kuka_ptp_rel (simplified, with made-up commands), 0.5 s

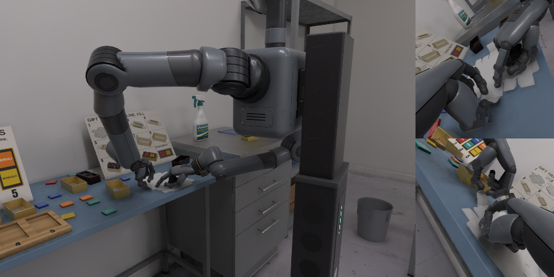R joints -6 15 -53 101 -37 -39 50, 450 42 785, 34 13 -93, 85 37 36, 0, tips 35 77 94, 30 112 120, 6 41 64, -13 37 60. L joints 81 63 -125 103 38 15 33, 517 121 828, 6 -17 -98, -31 93 -18, 0, tips 17 -34 108, 25 -58 109, 6 -44 75, -13 -40 67. Torso joints 688. Base. Camera -266 852 1229, 54 -81 -21, -83 -55 -2

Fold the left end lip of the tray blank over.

L: PTP_REL {A1 -1.66, A2 -0.94, A3 -0.31, A4 -3.19, A5 -0.20, A6 2.48, A7 -0.47}
L: GRIP(12.5)
L: SET_thumb({thumb_x -0.1, thumb_y 6.7, thumb_z 0.0})
L: SET_index({index_x 0.3, index_y -6.8, index_z -0.1})
